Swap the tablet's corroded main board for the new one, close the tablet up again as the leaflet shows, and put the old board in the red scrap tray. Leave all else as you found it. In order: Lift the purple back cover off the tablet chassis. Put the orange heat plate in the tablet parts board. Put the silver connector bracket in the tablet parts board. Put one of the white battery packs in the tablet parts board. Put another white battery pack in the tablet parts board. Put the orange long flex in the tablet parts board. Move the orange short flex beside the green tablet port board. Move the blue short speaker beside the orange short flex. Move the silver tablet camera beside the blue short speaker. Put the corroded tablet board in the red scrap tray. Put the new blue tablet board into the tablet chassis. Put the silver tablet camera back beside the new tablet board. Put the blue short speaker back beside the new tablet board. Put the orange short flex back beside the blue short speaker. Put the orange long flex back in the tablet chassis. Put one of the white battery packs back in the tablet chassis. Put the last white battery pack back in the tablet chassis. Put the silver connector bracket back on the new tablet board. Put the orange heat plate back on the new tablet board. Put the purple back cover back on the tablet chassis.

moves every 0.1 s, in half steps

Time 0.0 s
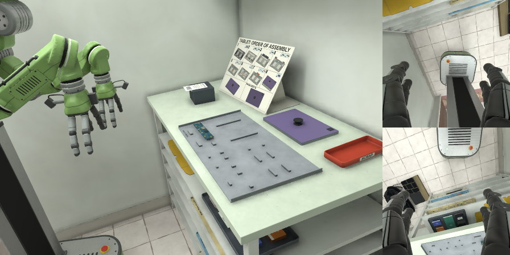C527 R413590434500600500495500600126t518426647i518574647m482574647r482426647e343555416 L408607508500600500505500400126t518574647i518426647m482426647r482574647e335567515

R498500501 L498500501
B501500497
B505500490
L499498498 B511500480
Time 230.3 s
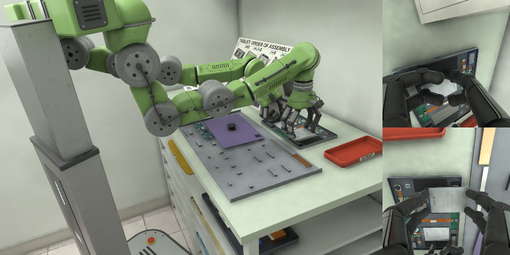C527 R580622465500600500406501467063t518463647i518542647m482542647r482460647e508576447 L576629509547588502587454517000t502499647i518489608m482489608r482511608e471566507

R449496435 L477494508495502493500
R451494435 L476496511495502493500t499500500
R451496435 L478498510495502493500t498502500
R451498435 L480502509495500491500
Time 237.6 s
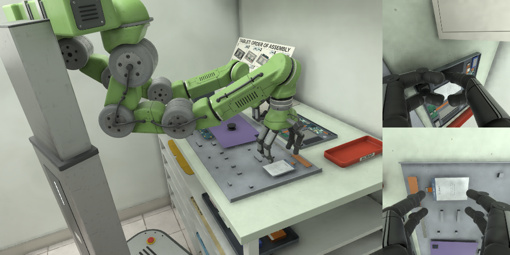C527 R553619430500600499406500467071t518456647i518544647m482543647r482456647e481583434 L570630512556583496582446519000t500500646i518489608m482489608r482511608e460587511

L497532497
L497534497t501501501
L497536497
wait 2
Lt501501502
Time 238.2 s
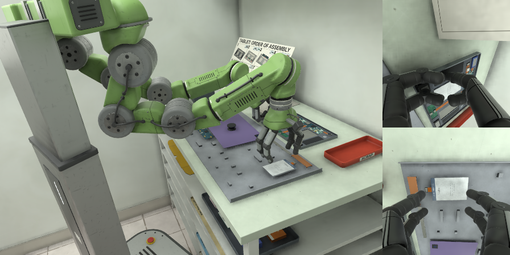C527 R552619430500600499406500467071t518456647i518544647m482543647r482456647e481583434 L570630512557582496581445519000t500499646i518489608m482489608r482511608e460587511

L496538499
hold
L497538497
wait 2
R505502507
R507502514 Lt502502502
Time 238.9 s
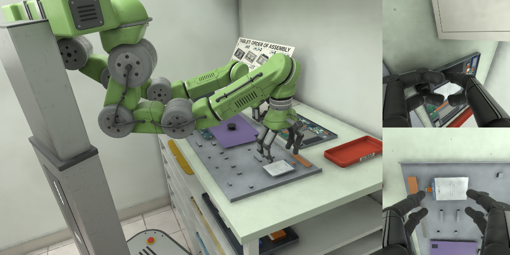C527 R552619431500600499406500467071t518456647i518544647m482543647r482456647e482583434 L570630512557582496581445519000t500499646i518489608m482489608r482511608e460587511

R511502526
R515502537
R522502554 Lt502502503
R526502565
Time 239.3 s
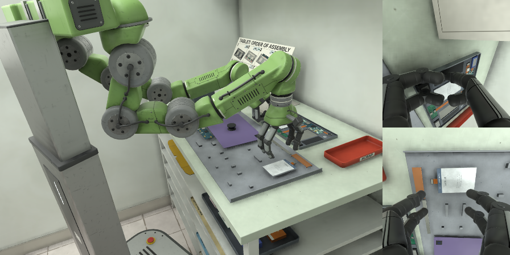C527 R555619438500600499406499467071t518456647i518544647m482543647r482456647e484583436 L570630512557582496581445519000t500500646i518489608m482489608r482511608e459587511

R526504571
R528506573
R529504575
R530500576e531492527
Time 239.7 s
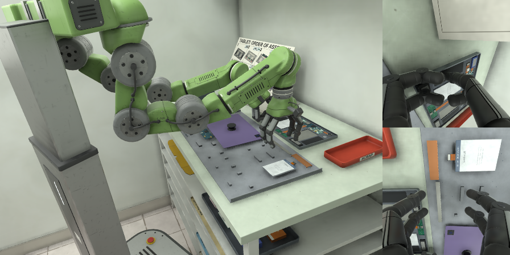C527 R560620453499600499406499467071t518456647i518544647m482543647r482456647e491584441 L570630512557582496581445519000t499499647i518489608m482489608r482511608e459587511

R530500576 Lt503503502
R532502576e531482532
R530504576 Le502506499
R530502576e531482533 Lt503503503
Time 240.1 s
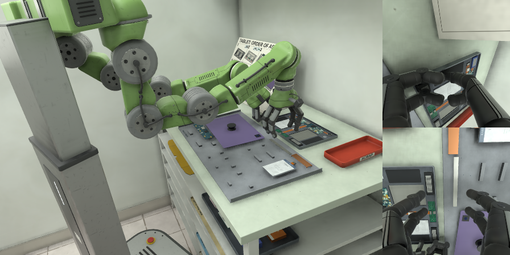C527 R566620469499600499406499467071t518456647i518544647m482543647r482456647e498580447 L570630512557582496581445519000t500499646i518489608m482489608r482511608e459586511

R530508576
R533504575
R533510573
R533508573
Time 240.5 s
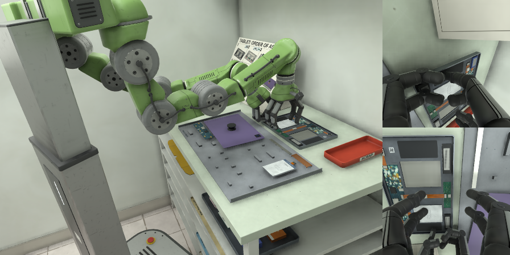C527 R572621484499600499406498467071t518456647i518544647m482544647r482456647e506578455 L570630512557582496581445519000t500499646i518489608m482489608r482511608e459586511

R532508571
R528510566 Lt503504504
R523514551
R517520534
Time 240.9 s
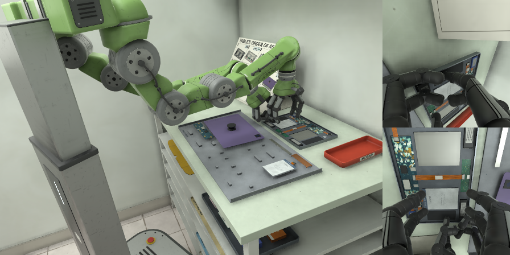C527 R577623498499600498406499467071t518456647i518544647m482544647r482456647e512576463 L570630512557582496581445519000t500499646i518489608m482489608r482511608e459586511

R512522515
R506518504
R504512499 Lt504505503
hold
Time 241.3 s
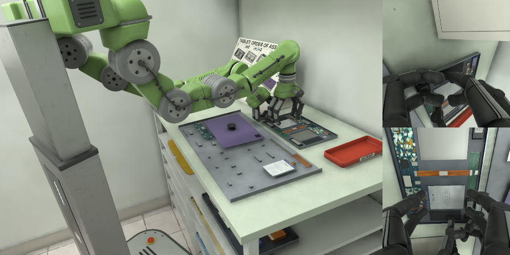C527 R578626500500600499406499467071t518456647i518544647m482544647r482456647e513577464 L570630512557582496581445519000t500499647i518489608m482489608r482511608e459586511

hold
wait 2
Lt503504504
R504504501
R506504500
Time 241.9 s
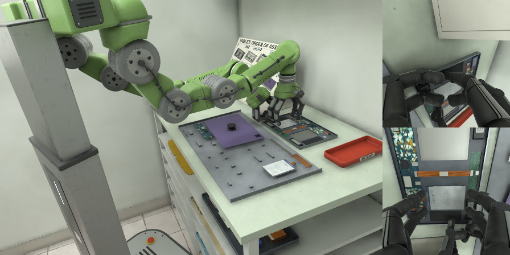C527 R579626500500600499406500467071t518456647i518544647m482544647r482456647e513577464 L570630512557582496581445519000t500500647i518489608m482489608r482511608e459586511

R506504500
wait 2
Lt504505504
hold
R503506501
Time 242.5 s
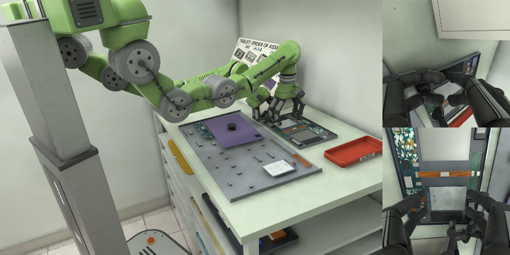C527 R579626500500600499406500467071t518456647i518544647m482544647r482456647e514577464 L570630512557582496581445519000t500500647i518489608m482489608r482511608e459586511

R503510501
R503512503500502500500
R503512503
Lt503506504
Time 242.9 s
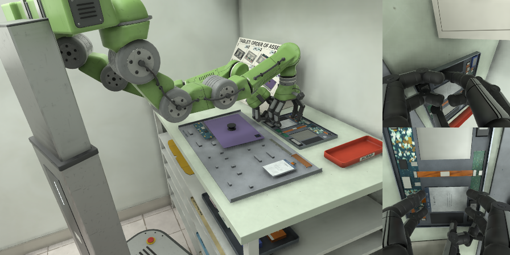C527 R579628500500600499405500468071t518456647i518544647m482544647r482456647e514578465 L570630512557582496581445519000t501500647i518489608m482489608r482511608e459586511

hold
hold
R502506499
R502510499 Lt503502502
